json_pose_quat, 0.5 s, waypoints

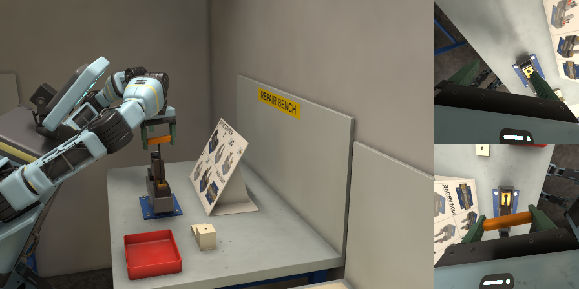R 473 67 1140, -1 1 -100, -90 -44 0, 89. L 382 372 1126, 1 0 -100, 82 -57 0, 110. Base. Camera 560 -1385 1546, 7 96 -28, 100 -8 -2
{"right": {"position": [0.473, 0.067, 1.140], "rotation": [0.001, -0.850, 0.527, 0.006], "gripper": 0.089}, "left": {"position": [0.382, 0.372, 1.126], "rotation": [0.000, 0.887, 0.461, 0.003], "gripper": 0.110}, "base": [0.000, 0.000, 0.000]}

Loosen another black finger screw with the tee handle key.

{"right": {"position": [0.473, 0.068, 1.140], "rotation": [-0.002, -0.416, 0.909, 0.006], "gripper": 0.079}}
